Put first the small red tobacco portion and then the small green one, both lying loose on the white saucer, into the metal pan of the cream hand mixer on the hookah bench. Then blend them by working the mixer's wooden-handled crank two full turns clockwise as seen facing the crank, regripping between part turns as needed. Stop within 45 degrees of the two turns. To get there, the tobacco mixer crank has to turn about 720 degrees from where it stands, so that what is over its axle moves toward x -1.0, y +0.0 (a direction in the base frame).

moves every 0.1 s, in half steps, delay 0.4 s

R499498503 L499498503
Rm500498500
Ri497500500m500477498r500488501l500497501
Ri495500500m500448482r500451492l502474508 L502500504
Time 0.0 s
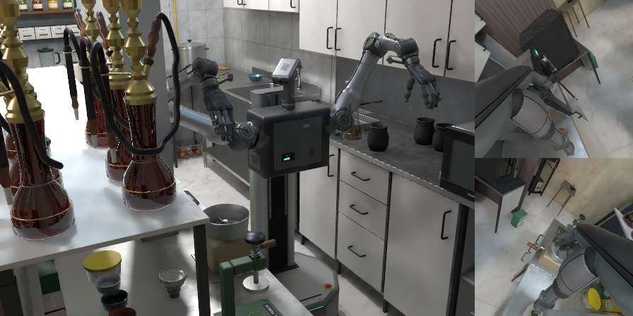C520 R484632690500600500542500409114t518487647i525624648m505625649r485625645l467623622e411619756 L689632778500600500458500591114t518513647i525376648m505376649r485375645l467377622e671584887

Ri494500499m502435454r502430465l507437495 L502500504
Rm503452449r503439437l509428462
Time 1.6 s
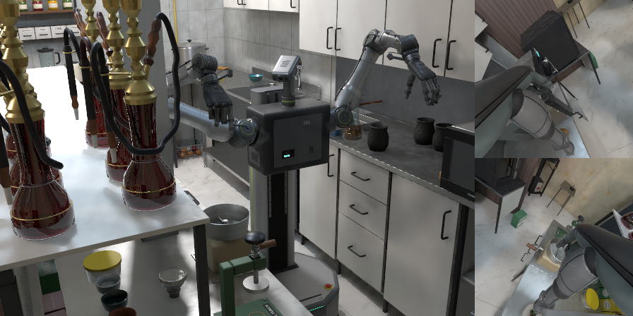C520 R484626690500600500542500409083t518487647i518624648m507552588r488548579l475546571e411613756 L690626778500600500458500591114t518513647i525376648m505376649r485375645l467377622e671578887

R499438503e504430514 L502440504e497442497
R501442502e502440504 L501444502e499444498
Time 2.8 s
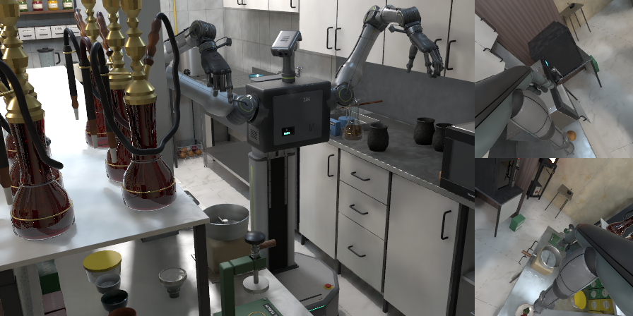C520 R484596690500600500542500409083t518487647i518624648m507552588r488548579l475546571e412580760 L689597778500600500458500591114t518513647i525376648m505376649r485375645l467377622e670550887

R500446504e500446500 L500446504e500446500
R500448504e498450496 L500448504e502448499
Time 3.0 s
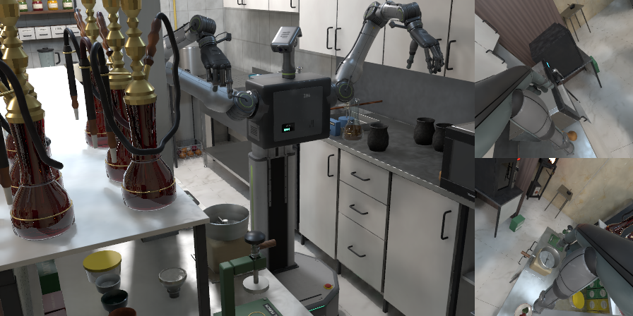C520 R484593690500600500542500409083t518487647i518624648m507552588r488548579l475546571e412578760 L690594778500600500458500591114t518513647i525376648m505376649r485375645l467377622e670548887

R502446504e501444502 L499446503e499446498
R501446502e500446500 L501446502e499446498
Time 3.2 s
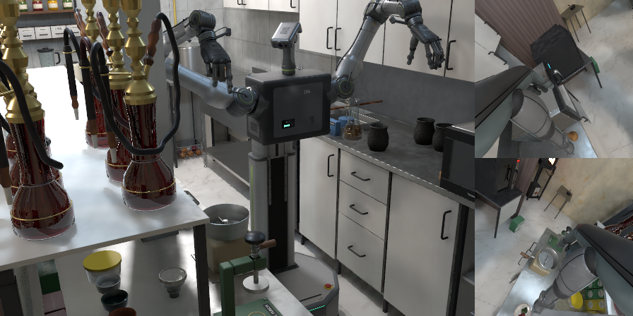C520 R484589690500600500542500409083t518487647i518624648m507552588r488548579l475546571e412574760 L689589778500600500458500591114t518513647i525376648m505376649r485375645l467377622e670543887

R499444503e501442502 L501444502e499444498
R499444503e501444502 L502444504e499444498
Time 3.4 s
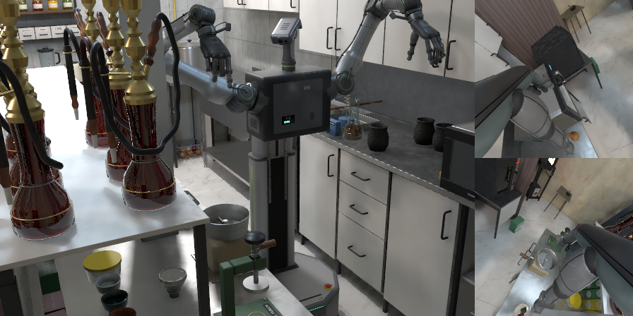C520 R484584690500600500542500409083t518487647i518624648m507552588r488548579l475546571e412569760 L689585778500600500458500591114t518513647i525376648m505376649r485375645l467377622e670539887

R500442504e502442504 L500444504e499444498
R500444504e500446500 L500444504e500446500
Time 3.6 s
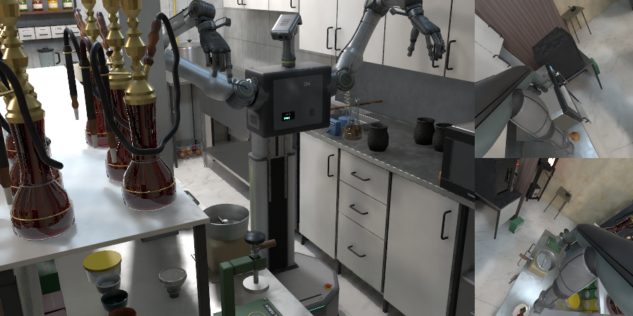C520 R484579690500600500542500409083t518487647i518624648m507552588r488548579l475546571e412563760 L689579778500600500458500591114t518513647i525376648m505376649r485375645l467377622e670532887

R500446504e498448496 L500446504e502446499
R500446504e498448496 L500446504e502446499
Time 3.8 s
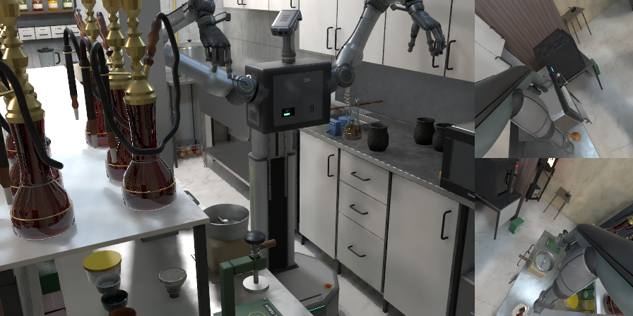C520 R484574690500600500542500409083t518487647i518624648m507552588r488548579l475546571e412558760 L689575778500600500458500591114t518513647i525376648m505376649r485375645l467377622e670528887

R499444503e501442502 L499444503e499444498
R499444503e500446500 L499446503e499444498
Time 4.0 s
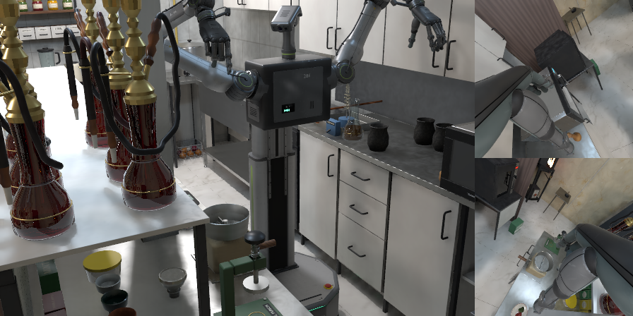C520 R484570690500600500542500409083t518487647i518624648m507552588r488548579l475546571e412554760 L689570778500600500458500591114t518513647i525376648m505376649r485375645l467377622e670523887

R500444504e500444500 L502446504e499444498
R500444504e499446498 L502446504e501444497
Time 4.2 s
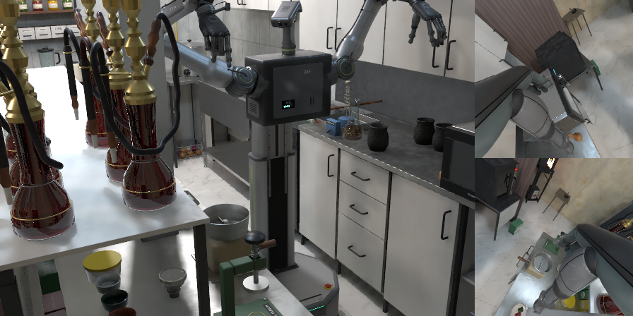C520 R484565690500600500542500409083t518487647i518624648m507552588r488548579l475546571e412550760 L689566778500600500458500591114t518513647i525376648m505376649r485375645l467377622e670519887

R500448504e498454490 L502448504e504446498
R500454504e492474473 L500454504e506448499
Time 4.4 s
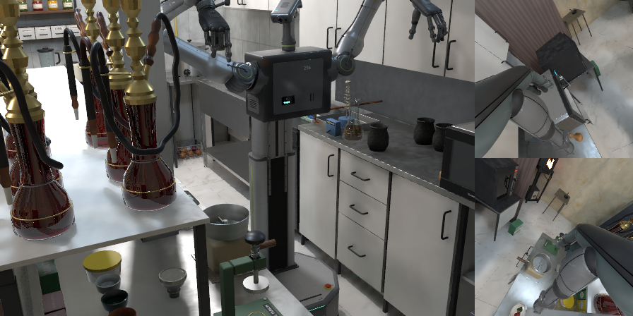C520 R484561690500600500542500409083t518487647i518624648m507552588r488548579l475546571e412545760 L689561778500600500458500591114t518513647i525376648m505376649r485375645l467377622e670514887

R500464504e493484470 L499464503e506458499
R499472503e496486480 L499472503e504468500
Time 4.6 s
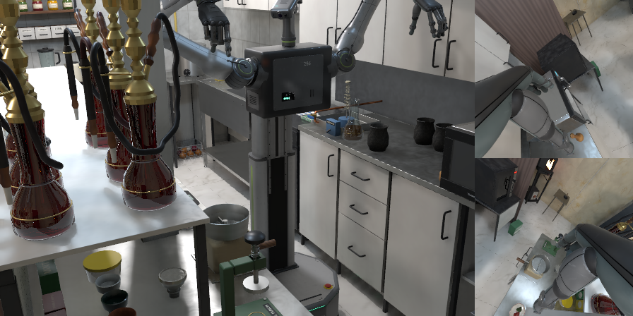C520 R484556690500600500542500409083t518487647i518624648m507552588r488548579l475546571e412541760 L689557778500600500458500591114t518513647i525376648m505376649r485375645l467377622e670510887

Re499488494
hold
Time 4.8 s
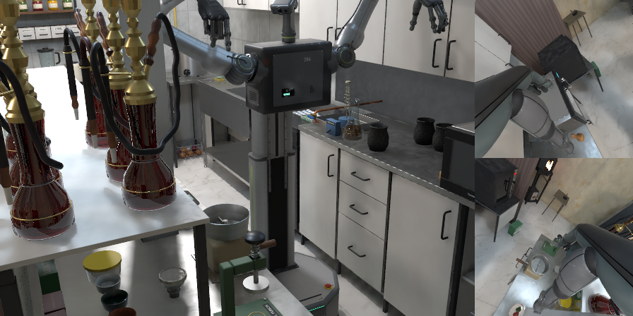C520 R484552690500600500542500409083t518487647i518624648m507552588r488548579l475546571e411538758 L690553778500600500458500591114t518513647i525376648m505376649r485375645l467377622e671505887

hold
hold
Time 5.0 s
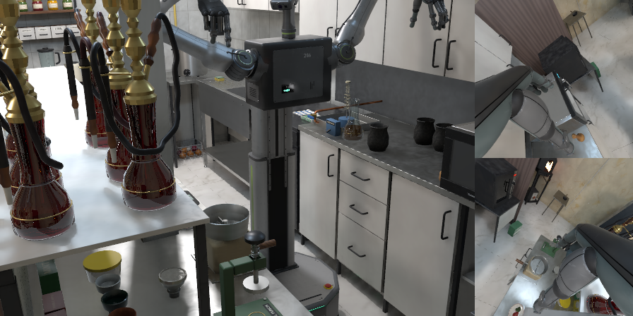C520 R484550690500600500542500409083t518487647i518624648m507552588r488548579l475546571e411537756 L689550778500600500458500591114t518513647i525376648m505376649r485375645l467377622e671502887

R500498504
R500506500500502500500
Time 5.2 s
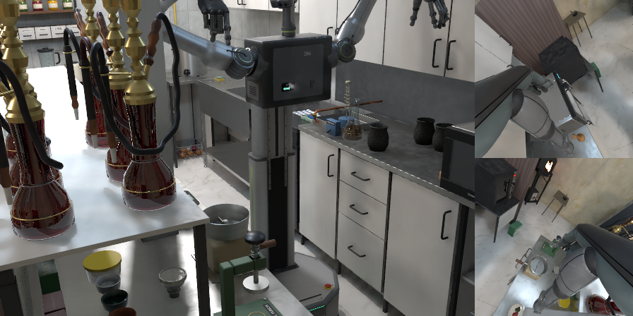C520 R484549690500600500542500409083t518487647i518624648m507552588r488548579l475546571e411537755 L689550778500600500458500591114t518513647i525376648m505376649r485375645l467377622e671502887

R499518494501504502500
R500536485503506503500
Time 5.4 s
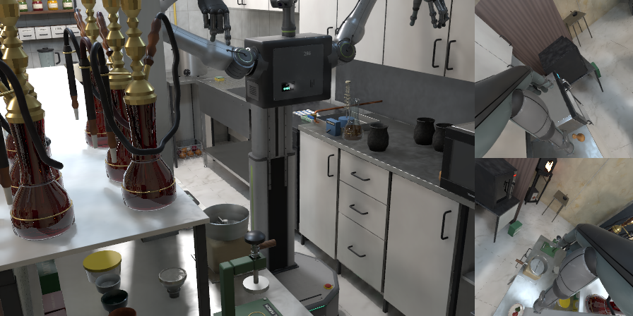C520 R484549690500600500542500409083t518487647i518624648m507552588r488548579l475546571e411536755 L689550778500600500458500591114t518513647i525376648m505376649r485375645l467377622e671502887

R499554478505508507500
R501572473505510507500
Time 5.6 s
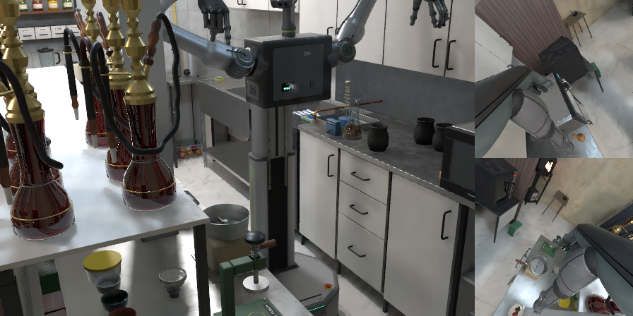C520 R484549690500600500541500409083t518487647i518624648m507552588r488548579l475546571e411536755 L689550778500600500458500591114t518513647i525376648m505376649r485375645l467377622e671501887

R500586470506514508500e501526467
R501600467506514508500
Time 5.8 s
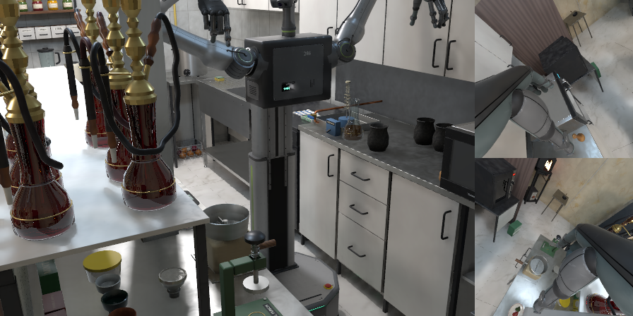C520 R484552689499600501540501408083t518487647i518624648m507552588r488548579l475546571e411538754 L689550778500600500458500591114t518513647i525376648m505376649r485375645l467377622e671501887

R498614466506516508500
R498626470506516508500e498550461 L500498504
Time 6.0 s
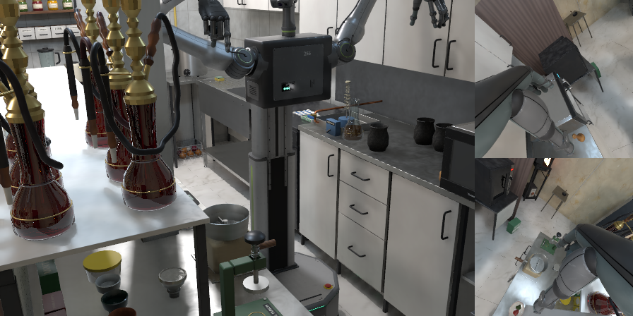C520 R484557687497600503537504407083t518487647i518624648m507552588r488548579l475546571e411539752 L689549778500600500458500591114t518513647i525376648m505376649r485375645l467377622e671501887

R498634477506518508500e496562462
R497638484503518507500e495568463
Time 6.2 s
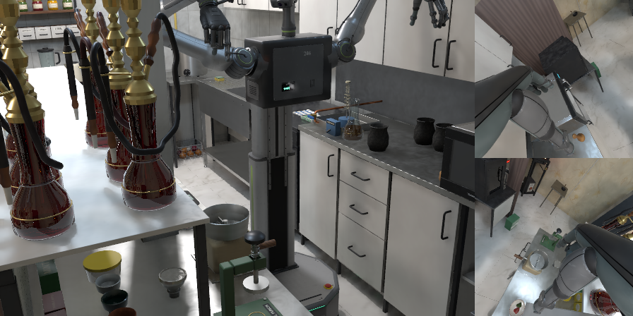C520 R484565684495600505533507406083t518487647i518624648m507552588r488548579l475546571e411542748 L690549778500600500458500591114t518513647i525376648m505376649r485375645l467377622e671501887

R496638491503516507500e493570470
R496638500502516505500
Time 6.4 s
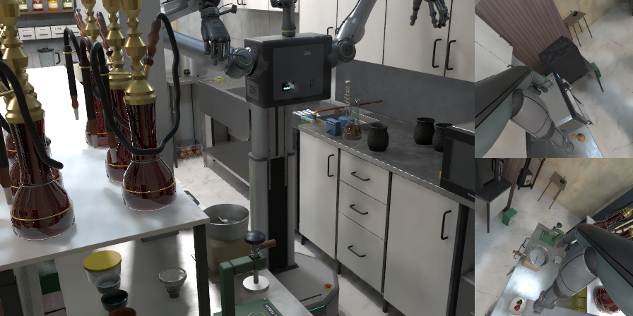C520 R484573681494600507530509405083t518487647i518624648m507552588r488548579l475546571e411543747 L690550778500600500458500591114t518513647i525376648m505376649r485375645l467377622e672501887

R496632506502514504500
R497624512499514503500
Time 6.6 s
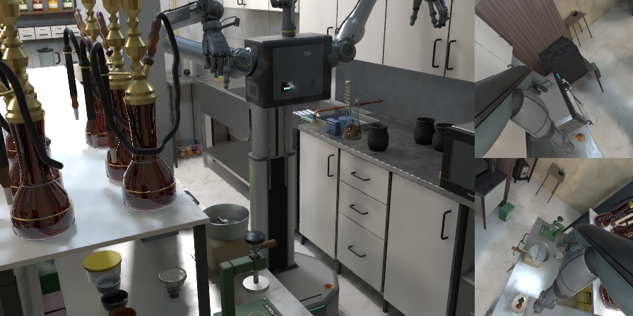C520 R484587679492599510524512404083t518487647i518624648m507552588r488548579l475546571e410551742 L689549778500600500458500591114t518513647i525376648m505376649r485375645l467377622e671501888

R497614519498512501500
R499604522499512498500
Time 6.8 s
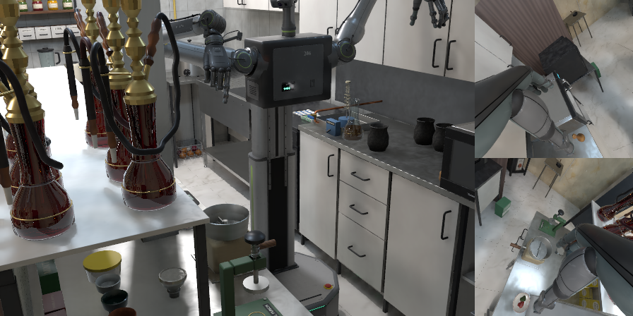C520 R483596678491599511520513403083t518487647i518624648m507552588r488548579l475546571e410554741 L689549778500600500458500591114t518513647i525376648m505376649r485375645l467377622e671501887

R500590524498510496500
R501576526498508496500
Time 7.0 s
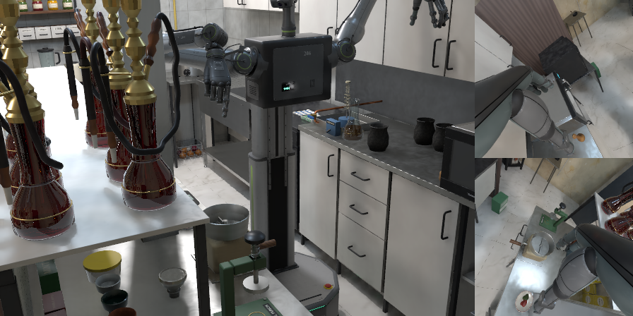C520 R483608678490599512516514402083t518487647i518624648m507552588r488548579l475546571e409560739 L689549778500600500458500591114t518513647i525376648m505376649r485375645l467377622e671501888

R500562524499508498500
R501548522499506498500
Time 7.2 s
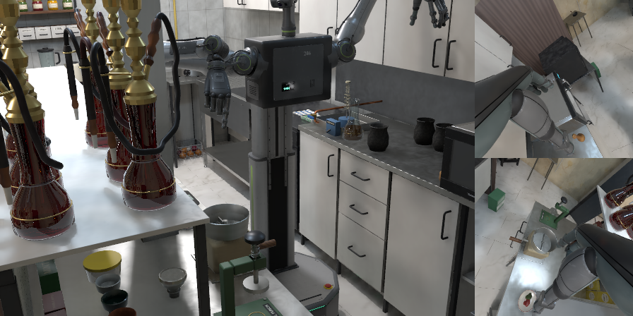C520 R483617679491599512512514402083t518487647i518624648m507552588r488548579l475546571e408566738 L689549778500600500458500591114t518513647i525376648m505376649r485375645l467377622e671501888

R500532515499504498500
R499518512
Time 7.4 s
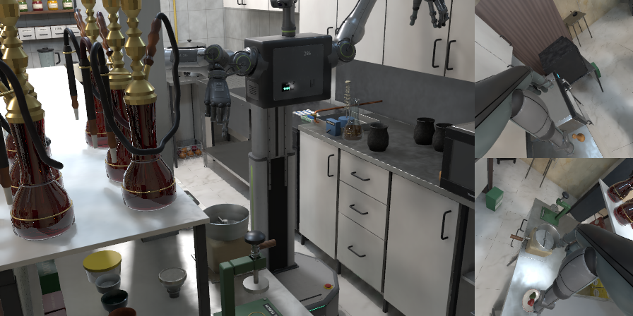C520 R483625681492599513510513401083t518487647i518624648m507552588r488548579l475546571e407571738 L689549778500600500458500591114t518513647i525376648m505376649r485375645l467377622e671501888

hold
hold
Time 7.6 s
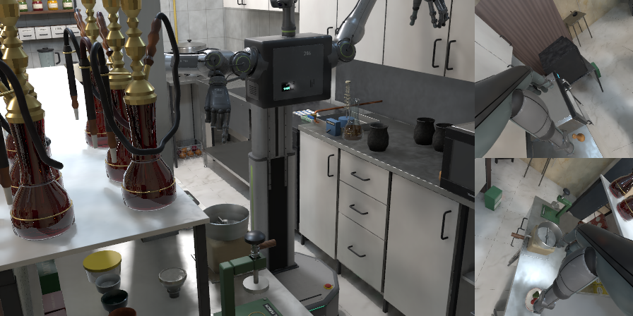C520 R483630683493599512507513401083t518487647i518624648m507552588r488548579l475546571e406574738 L689549778500600500458500591114t518513647i525376648m505376649r485375645l467377622e671501888

R500498504
hold
